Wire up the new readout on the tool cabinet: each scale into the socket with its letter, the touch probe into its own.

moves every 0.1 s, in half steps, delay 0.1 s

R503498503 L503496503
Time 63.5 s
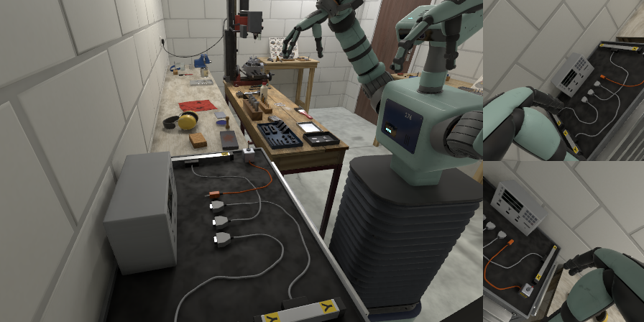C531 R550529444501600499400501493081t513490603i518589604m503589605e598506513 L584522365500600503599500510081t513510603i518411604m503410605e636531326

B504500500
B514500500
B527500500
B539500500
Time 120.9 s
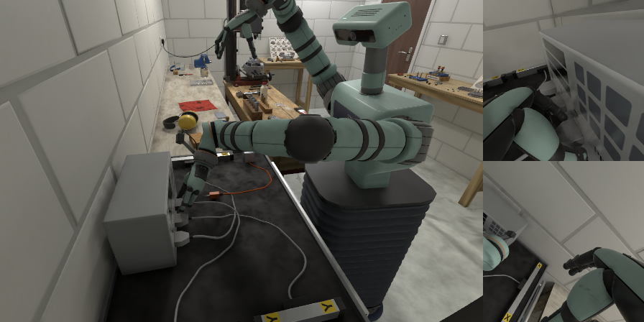C531 R502529440501600499400501493081t513490603i518589604m503589605e550506509 L464608377443581487476499597026t513488604i513434606m506463561e537552357

L504492502
L507488502
L510482502
L511478504500502503500
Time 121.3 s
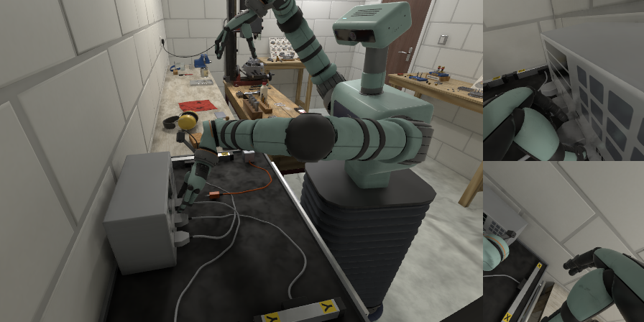C531 R502529440501600499400501493081t513490603i518589604m503589605e550506509 L465606377443581487476499597026t513487604i513434606m506463562e537550357

L512478505
L517478507
L517478514500500503500
L518480518500502503500
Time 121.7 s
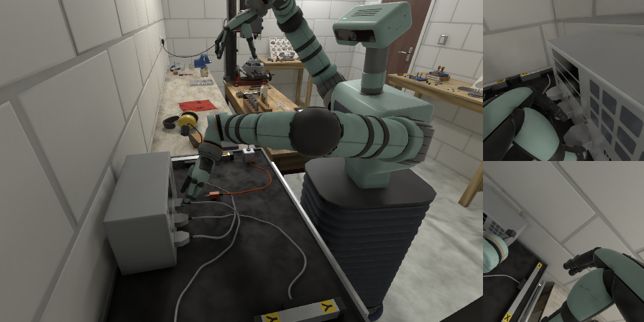C531 R502529440501600499400501493081t513490603i518589604m503589605e550506509 L467602379441580488477498597026t513487604i513434606m506463562e539547356

L521484524
L523490530498502501500
L526494533500502503500
L526498536500502503500
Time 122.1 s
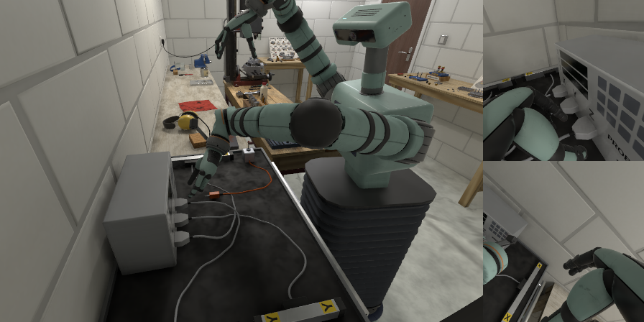C531 R502529440501600499400501493081t513490603i518589604m503589605e550506509 L472600385439578488479498598026t513487604i513434606m506463562e539543358

L527502535
L529502533500500503500
L527506532500502503500
L528510529500502503500
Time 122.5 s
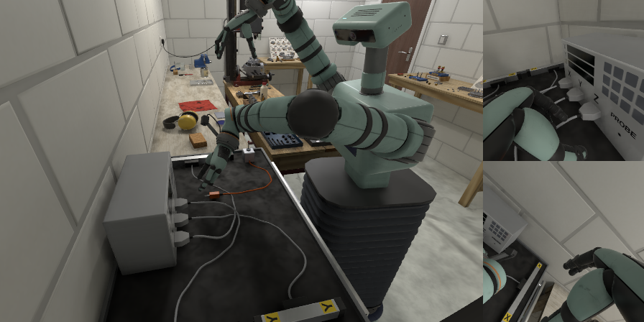C531 R502529440501600499400501493081t513490603i518589604m503589605e550506509 L477601391437577489480498598026t513487604i513434606m506463562e538541361

L525512523
L521514519498502501500
L516518513
L513518510500500503500
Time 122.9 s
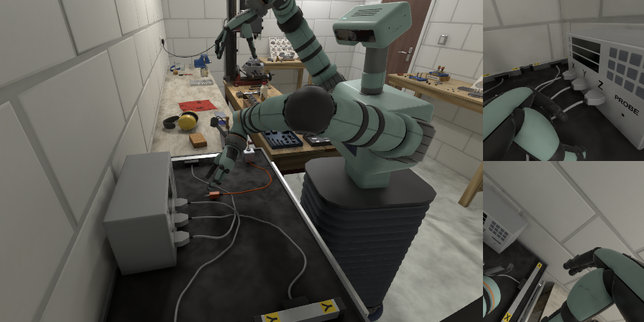C531 R502529440501600499400501493081t513490603i518589604m503589605e550506509 L482605396436576489481499598026t513487604i513434606m506463562e537541365

L511518506
L508516503
L505512503500502500500
L504508502
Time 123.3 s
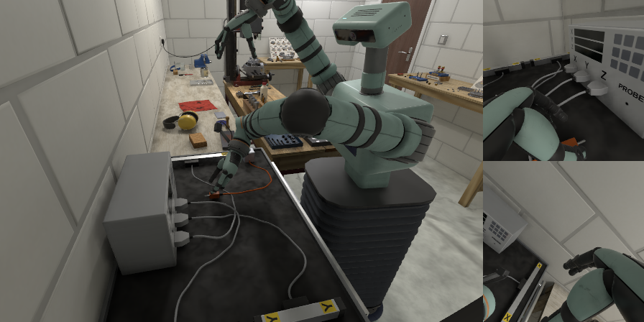C531 R502529440501600499400501493081t513490603i518589604m503589605e550506509 L483609397435575489482499598026t513487604i513434606m506463562e536543366

L504504502
hold
hold
hold
L503500500t500495501i500506500
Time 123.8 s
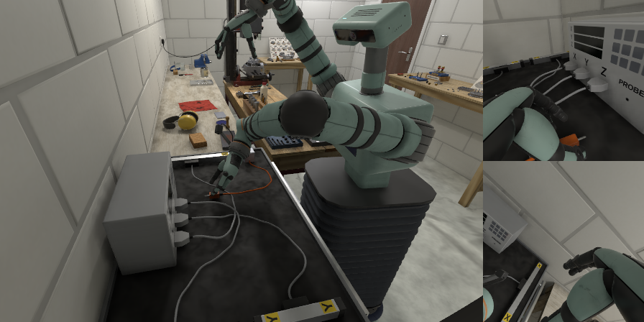C531 R502529440501600499400501493081t513490603i518589604m503589605e550506509 L483610398435575489482498598026t513487604i513434606m506463562e536544366

L502504499
L502508499t500496500
L503510500t500497499i500504499
L503512500i500501500
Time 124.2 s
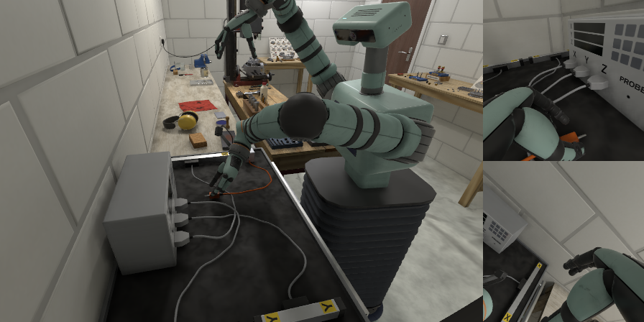C531 R502529440501600499400501493081t513490603i518589604m503589605e550506509 L483613397435575489482498598018t513482605i513441605m506463562e535545366

L504512499500502500500
L504512499
L502510499
L502508499
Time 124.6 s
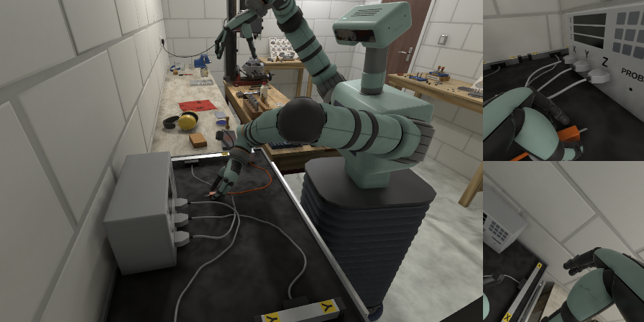C531 R502529440501600499400501493081t513490603i518589604m503589605e550506509 L483616397435575490483498599017t513481604i513440606m506463562e535547366

L503504500
L503500500
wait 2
Lt500497501i500506500
hold
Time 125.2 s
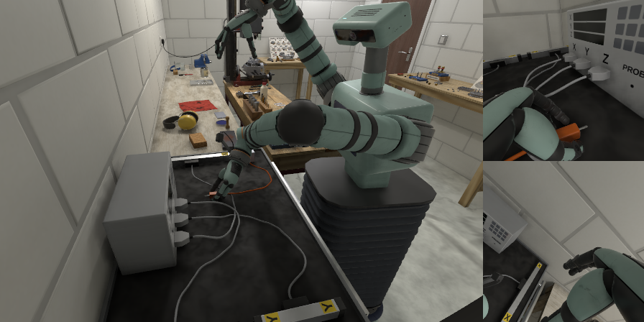C531 R502529440501600499400501493081t513490603i518589604m503589605e550506509 L483617397435575490483499599016t513481604i513441606m506463562e535548366

Lt500496500i500507499
Lt499495500i500507500
Lt499495500i500506500
Lt499495500i500506500
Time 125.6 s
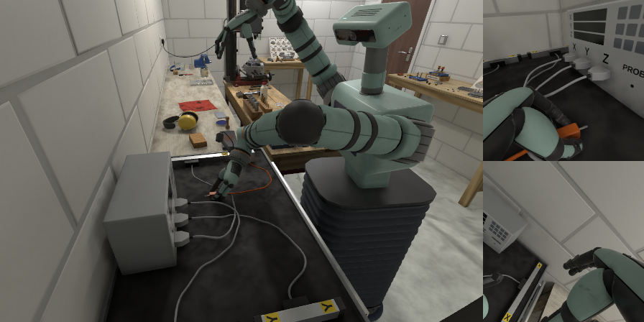C531 R502529441501600499400501493081t513490603i518589604m503589605e550506509 L483617397435575490483498599008t514477605i513448606m506463562e535548366

Lt499495500i501507500
Lt500494498i501507498
Lt501484494i503516493m500500498
Lt502474489i505524487m500500497
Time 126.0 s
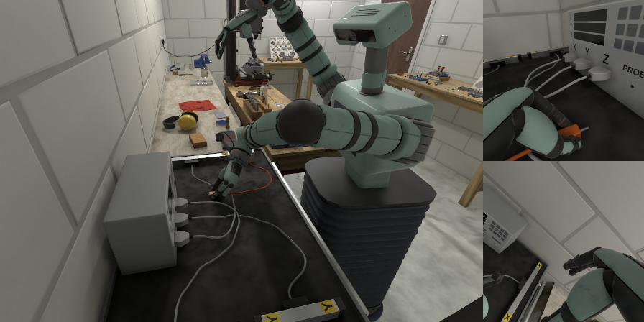C531 R502529440501600499400501493081t513490603i518589604m503589605e550506509 L483617397435575490483498599005t514475605i513452606m506463562e535548366

Lt502475490
L503498500t501484495i503515494m500500497
Lt500487496i502512495
L501496502i501512495m500500497
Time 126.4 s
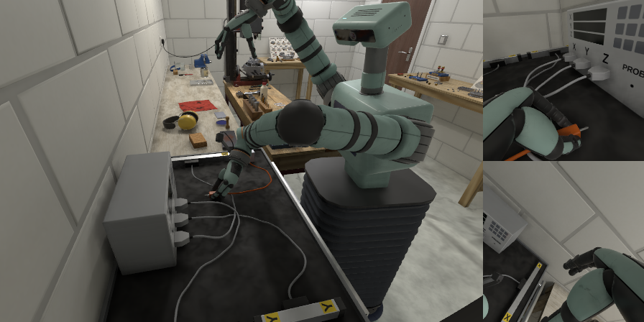C531 R502529440501600499400501493081t513490603i518589604m503589605e550506509 L483617397435575490483498599004t514474604i514453606m506463559e535548366

L500492500
L497488500t500488496m500500497
L494484500
L493480498500498500500
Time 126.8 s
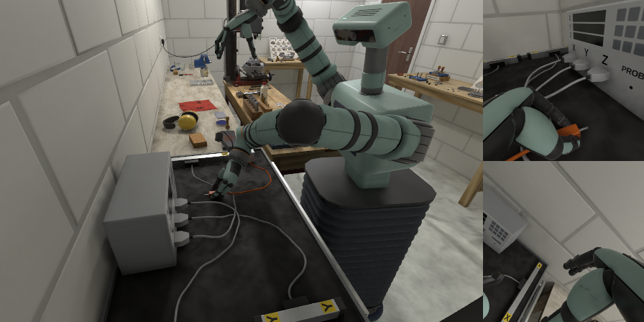C531 R502529440501600499400501493081t513490603i518589604m503589605e550506509 L482616397435575490483498599004t513474604i513452606m506463555e535547366

L489478496t501488496m500499498
L486480496502498499500
L483482493502498499500
L479482491502498499500
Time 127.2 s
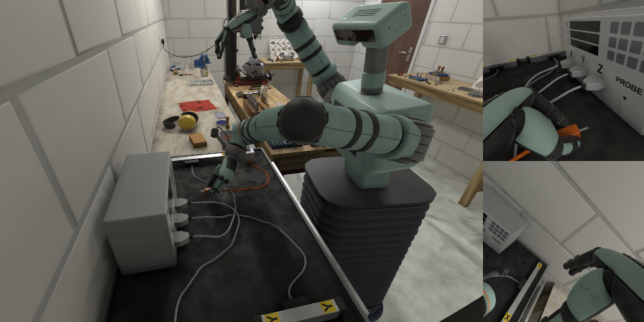C531 R502529440501600499400501493081t513490603i518589604m503589605e550506509 L479612396436576489481498598005t513474604i513452605m506462553e535546365

L478484493502498499500
L475486492500496500500
L475488492500496500500
L476490494t502486496i502513495
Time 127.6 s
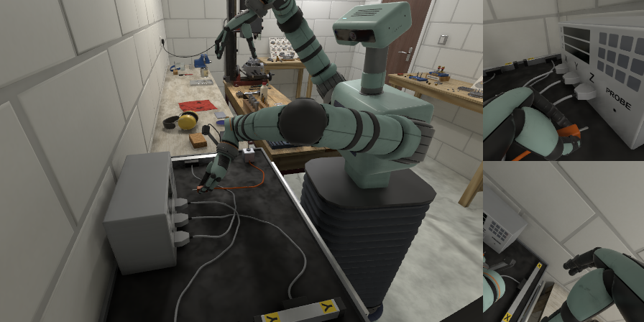C531 R502529440501600499400501493081t513490603i518589604m503589605e550506509 L474609394437577488479498598005t513474604i513452605m506462553e535547365

L479492494502498499500t502487497i502512496
L482494494
L483494496t501486496i502514495
L487494498500500500500t501488496i502513495
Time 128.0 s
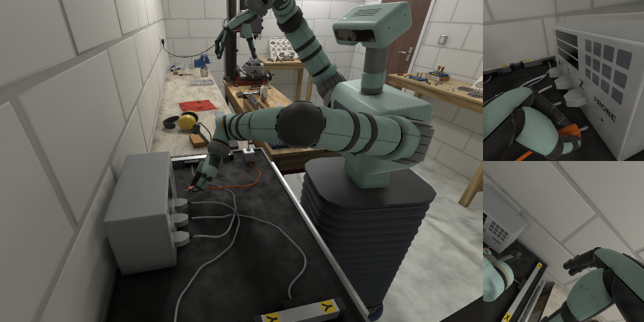C531 R502529440501600499400501493081t513490603i518589604m503589605e550506509 L469608392438578488477497597005t514474605i513452606m506462553e534549366

L492496499
L494496500
Li502512495
hold
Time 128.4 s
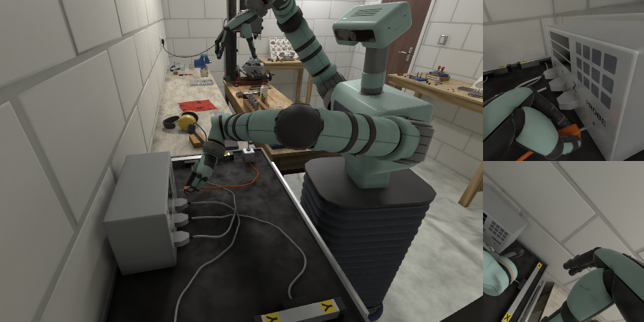C531 R502529440501600499400501493081t513490603i518589604m503589605e550506509 L466608392438578488477497597005t513474604i513452606m506462553e534550366

hold
hold
L501496502500498500500
L500496500
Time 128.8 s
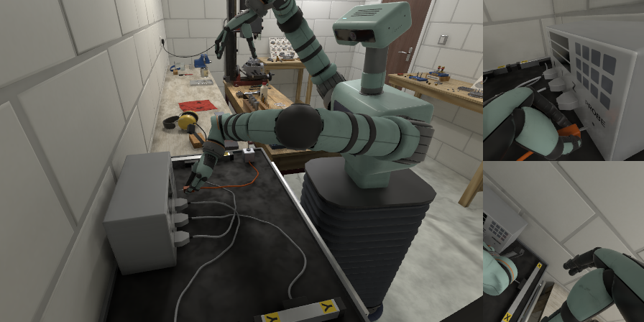C531 R502529440501600499400501493081t513490603i518589604m503589605e550506509 L466608392438578488477497597005t514474604i513452605m506462553e534550367

L497496500
L497496500500500497500
hold
L500498500500498500500
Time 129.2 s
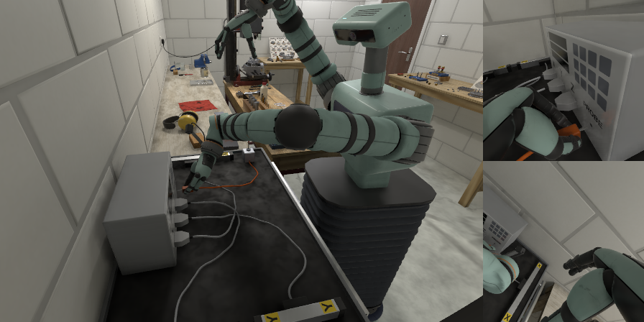C531 R502529440501600499400501493081t513490603i518589604m503589605e550506509 L465608392440579488476497597005t514474604i513452605m506462553e534550367

L499496498500498500500
L499496498
hold
hold
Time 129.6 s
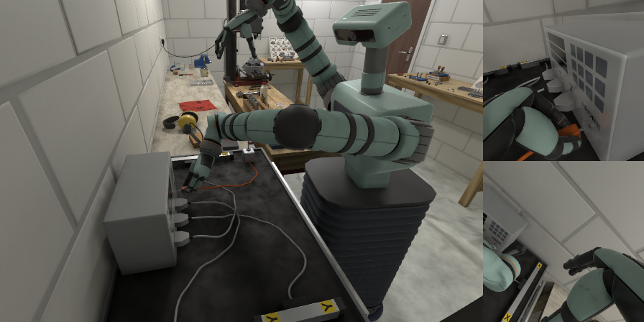C531 R502529440501600499400501493081t513490603i518589604m503589605e550506509 L465608391440579487475497597005t514474604i513452605m506462553e533551367

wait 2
L501496502
L500496500
L500496500
L500496500
L499496498
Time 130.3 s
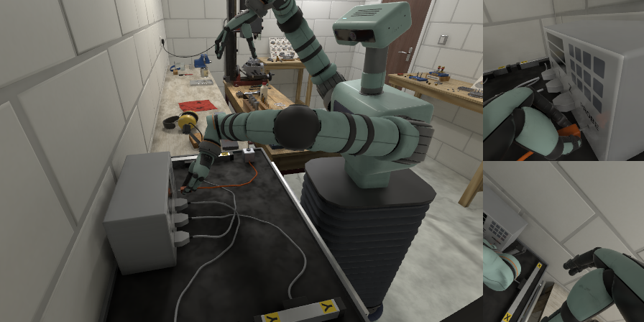C531 R502529440501600499400501493081t513490603i518589604m503589605e550506509 L464608391440579487475497597005t514474604i513452605m506462553e533551368

L499496498
L498496501
L498496501
L499496498
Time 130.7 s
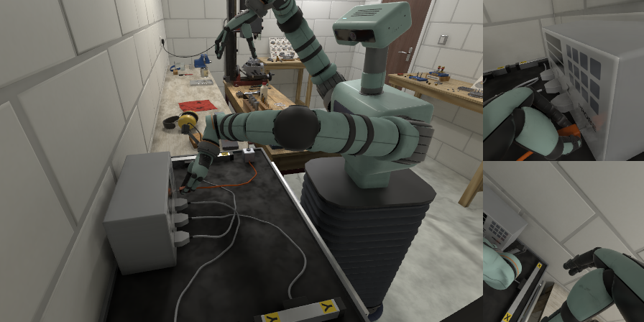C531 R502529440501600499400501493081t513490603i518589604m503589605e550506509 L463608391440579487475497597005t513474604i513452605m506462553e533551368

L499496498
Lt502486496i502513495
Lt503483495i503516494
Lt503481493i503518492
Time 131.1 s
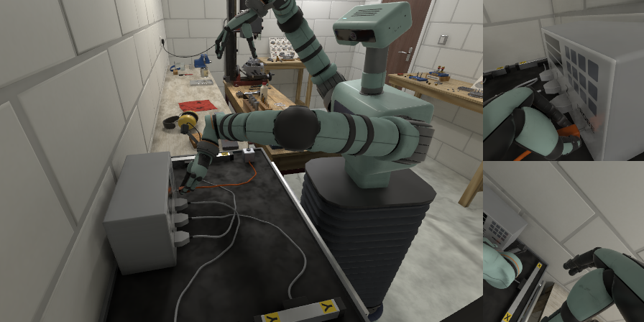C531 R502529440501600499400501493081t513490603i518589604m503589605e550506509 L463608391440579487475497597005t513474604i513452605m506462553e533551368

Lt503479492i504521491
Lt503477491i502524488
Lt504475489i502527486
Lt504478491i503523489
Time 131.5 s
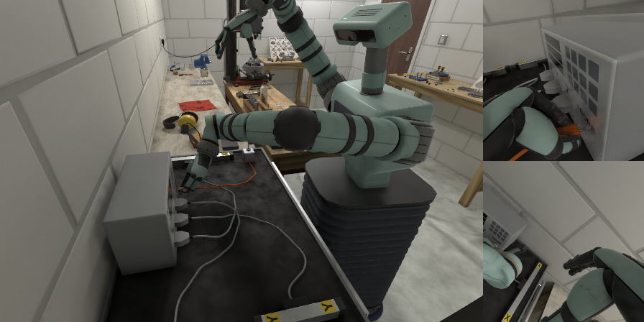C531 R502529440501600499400501493081t513490603i518589604m503589605e550506509 L463608391440579487475497597004t513473604i514452606m506462553e533551368

L500498503t505475489i505525487
hold
L498498501
L497498500
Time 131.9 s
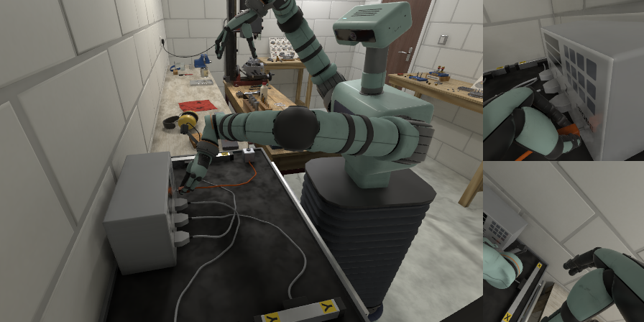C531 R502529440501600499400501493081t513490603i518589604m503589605e550506509 L463608391440579487475497597003t514473604i513452606m506462553e533552368

L496498501
L496498501
L497496500
L496496498500500500500
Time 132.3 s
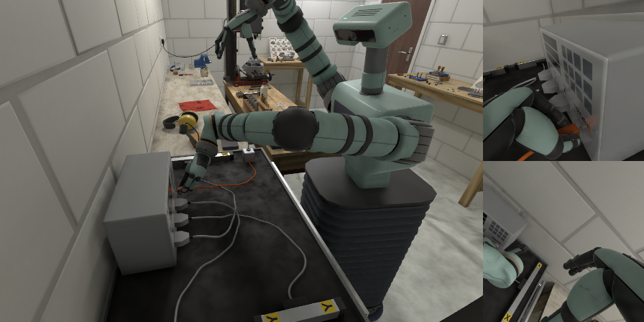C531 R502529440501600499400501493081t513490603i518589604m503589605e550506509 L462608391440579487475497597003t514473604i513452606m506462553e533552369

L494498500
hold
hold
hold
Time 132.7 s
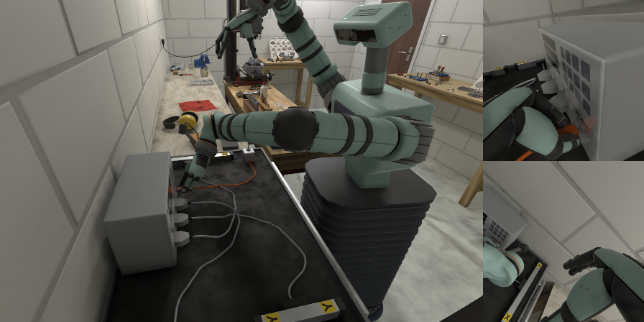C531 R502529440501600499400501493081t513490603i518589604m503589605e550506509 L462608391440579487475497597003t513473604i513451606m506462553e533552369

Lt505469484i507532480
L497498500t505467483i508534479
L496500498t505467482i508534478
hold
L494498500
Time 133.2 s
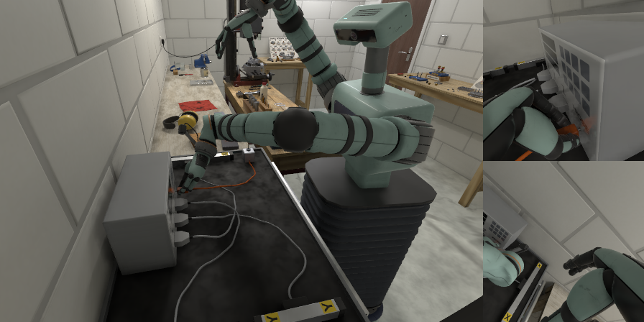C531 R502529440501600499400501493081t513490603i518589604m503589605e550506509 L462608391440579487475497597003t513472604i513452606m506462553e533553369

L492498499
hold
L492500499
hold
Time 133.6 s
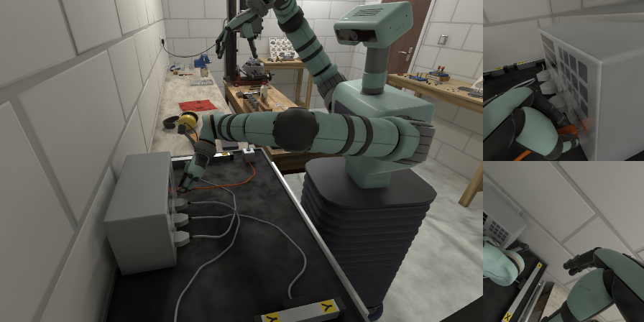C531 R502529440501600499400501493081t513490603i518589604m503589605e550506509 L461608391440579487475497597003t512472604i513451606m506462553e532553369

L492500499
L492500499
hold
hold
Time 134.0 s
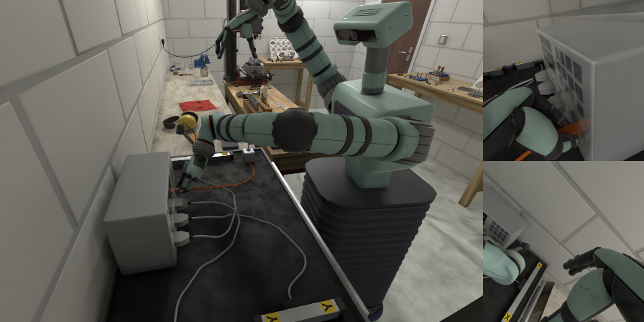C531 R502529440501600499400501493081t513490603i518589604m503589605e550506509 L460608391440579487475497597002t512472604i513451606m506462553e532553370

hold
L494500500
hold
L493500498
Lt507468483
hold
L492502499
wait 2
L494500500
L496500498
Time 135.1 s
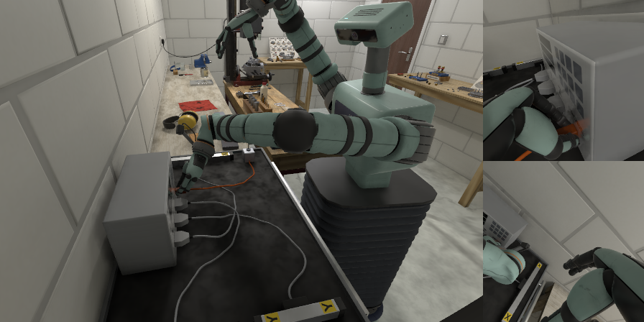C531 R502529440501600499400501493081t513490603i518589604m503589605e550506509 L460608391440579487475497597003t513472604i513451606m506462553e532554370

L497500500
hold
L500498500
hold
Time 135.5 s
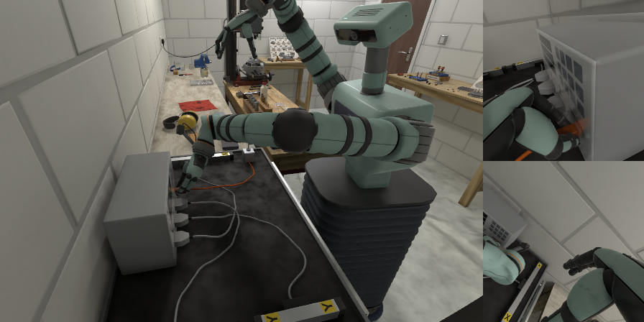C531 R502529440501600499400501493081t513490603i518589604m503589605e550506509 L460608391440579487475497597003t513472604i513451606m506462553e532553369

L501498502
L504498502
L504496502
L504496502
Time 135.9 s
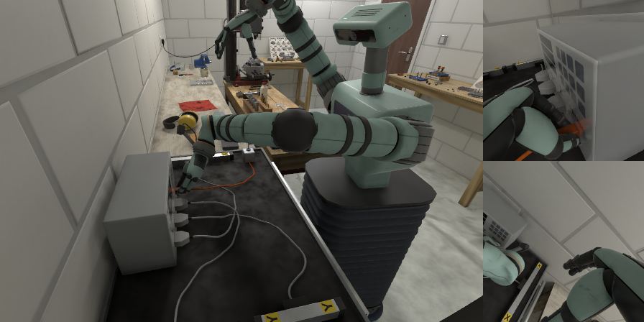C531 R502529440501600499400501493081t513490603i518589604m503589605e550506509 L460608391440579487475497597003t514472604i513452606m506462553e532553369

hold
L504496502
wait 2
Lt503482494i504519492
Lt499500500i500501500
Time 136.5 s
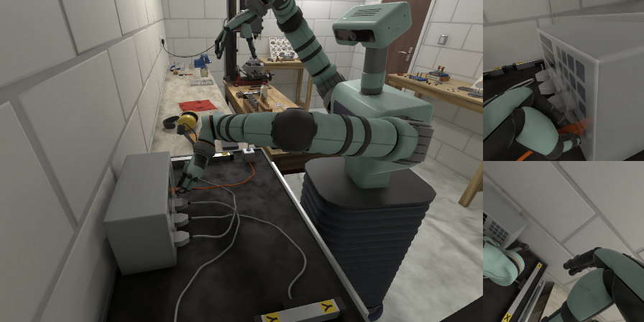C531 R502529440501600499400501493081t513490603i518589604m503589605e550506509 L461608391440579487475497597003t514473604i513451606m506462553e533553369

Lt500501500i500499500
Lt500501500i500499500
Lt500501499i500499499
Lt500502499i500498499
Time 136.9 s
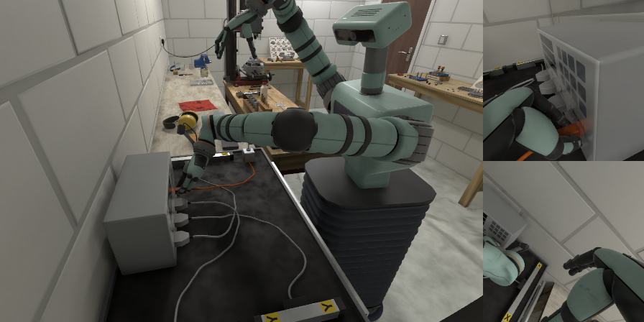C531 R502529440501600499400501493081t513490603i518589604m503589605e550506509 L461608391440579487475497597007t514475604i513449606m506462553e533553369

Lt500508500i500491499m500501504
Lt499510500i499487499m500501503
Lt499507501i500491500m499501506
Lm499500505
